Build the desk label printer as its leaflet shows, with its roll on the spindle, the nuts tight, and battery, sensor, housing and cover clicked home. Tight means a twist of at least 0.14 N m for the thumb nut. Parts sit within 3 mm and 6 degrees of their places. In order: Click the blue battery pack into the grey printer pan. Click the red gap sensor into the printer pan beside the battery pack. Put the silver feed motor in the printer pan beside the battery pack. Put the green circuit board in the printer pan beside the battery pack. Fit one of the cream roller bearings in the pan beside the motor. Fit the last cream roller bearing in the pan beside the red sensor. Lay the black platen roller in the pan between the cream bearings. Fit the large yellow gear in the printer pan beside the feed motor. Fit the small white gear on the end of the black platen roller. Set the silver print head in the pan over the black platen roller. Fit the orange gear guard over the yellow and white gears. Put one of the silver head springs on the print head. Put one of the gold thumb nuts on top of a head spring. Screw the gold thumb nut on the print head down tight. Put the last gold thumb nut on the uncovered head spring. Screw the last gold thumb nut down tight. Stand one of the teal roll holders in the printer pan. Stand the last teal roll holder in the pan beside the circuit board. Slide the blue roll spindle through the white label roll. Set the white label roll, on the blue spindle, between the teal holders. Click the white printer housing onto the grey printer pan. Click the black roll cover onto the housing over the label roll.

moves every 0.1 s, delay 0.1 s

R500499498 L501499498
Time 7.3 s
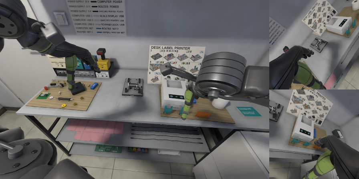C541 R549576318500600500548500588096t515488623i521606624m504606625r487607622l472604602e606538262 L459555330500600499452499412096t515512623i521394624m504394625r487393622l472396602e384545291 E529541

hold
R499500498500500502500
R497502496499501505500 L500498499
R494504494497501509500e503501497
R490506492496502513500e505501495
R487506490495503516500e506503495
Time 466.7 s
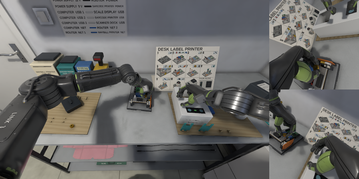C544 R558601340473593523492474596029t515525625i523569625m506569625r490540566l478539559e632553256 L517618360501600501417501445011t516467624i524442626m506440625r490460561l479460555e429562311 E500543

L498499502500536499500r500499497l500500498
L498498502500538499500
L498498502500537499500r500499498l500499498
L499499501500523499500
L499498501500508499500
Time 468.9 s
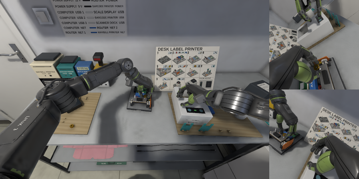C544 R558601340473593523492474596029t515525625i523569625m506569625r490540566l478539559e632553256 L516618361501600500401501488017t515470624i524439626m506438625r490457556l478458551e435568312 E500543

L500499497500464499500t500501500i500499499
L500499497500464500500e497504499
L500499498500461500500i500497500r500501502l500501501e504518498
L500499499500457500500r500502506l501502505
L500499499500453500500i499498500r500502504l500502504
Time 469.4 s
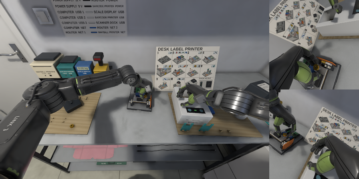C544 R558601339473593523492474596029t515525625i523569625m506569625r490540566l478539559e632553256 L517618361501600501427502432022t515473624i524437625m506435625r490457556l478458551e430567311 E500543

L500499499500448500500r500501507l501502504
L500499499500445500500r500501505l501501505
L500499499500445501500l501500504e553500501
L500500499499445501500r500500502e558490499
L500499499499445501500t500498500m500501500r500500501l500500501e562485495
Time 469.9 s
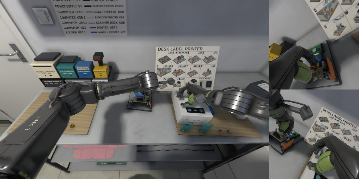C544 R558601340473593523492474596029t515525625i523569625m506569625r490540566l478539559e632553256 L517617361500600503522502402023t515473624i523434625m506435625r490460565l479461559e448570312 E500543

L499498498499458501500t500494500i500504500m500505500
L499498497499480501500e526494495
L498499498500508501500t500495500i500504500m500505500
L497499498500535500500t500500499i500504500m500500499
L497499498500550500500i500504500m500500499e447496508
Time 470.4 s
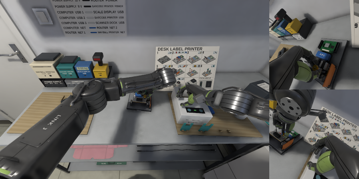C544 R557601339473593523492474596029t515525625i523569625m506569625r490540566l478539559e631553256 L517617361498600502571503429016t515468625i523438625m506437626r490460566l479461559e464565311 E500543

L498499498500555500500t499500499i500504500
L498499499500555500500t499500500e450495501
L498499499500555500500t500495499i500501499m500502499
L499499498500551499500t501490498i499504499m500504499r500500497l501499498
L499499499500545499500t501486496i499506498m500506498e474494496
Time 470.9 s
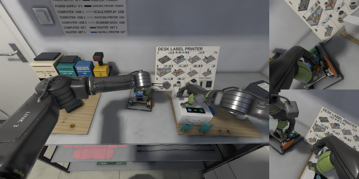C544 R558601339473593523492474596029t515525625i523569625m506569625r490540566l478539559e632553256 L517617361500600502474502404016t515470624i524440626m506438625r490460566l479461559e437563313 E500543

L498499500500541499500t501489497r500500497l501500497
L498498500500538499500t500489497i499508497m500505498r500500497l501500497
L499498501500536499500
L499498501500535499500r500500497l500500498
L498498501500536499500r500499497l500500498
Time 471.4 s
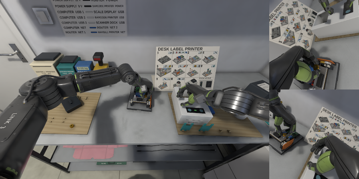C544 R558601340473593523492474596029t515525625i523569625m506569625r490540566l478539559e632553256 L517618361501600501414502449012t516467624i524441625m506440624r490460561l479461555e429563311 E500543

L498498501500538500500
L499498501500538499500t499491497i498506498m500503499r500500498l500500498
L499498500500526499500t500497499i499503499m500501499r500501500l501500500
L499498500500509499500t500501500i500499500m500499500r500501502l500500501
L499498500500488500500t500503500i500497500m500497500r500500502e489493500
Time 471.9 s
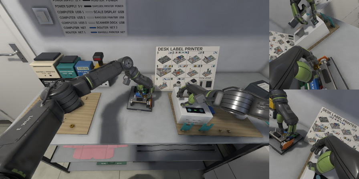C544 R558601340473593523492474596029t515525625i523569625m506569625r490540566l478539559e632553256 L516617361502600500400502509013t517468624i524440625m507440624r490460558l479461553e441568312 E500543

L499498500500471500500t499504500i500497500m500496500
L498499498500463500500m500497500e473485499
L499499497500464499500t499501500
L500499497500466499500
L501499498499467499500i500499500e497493500
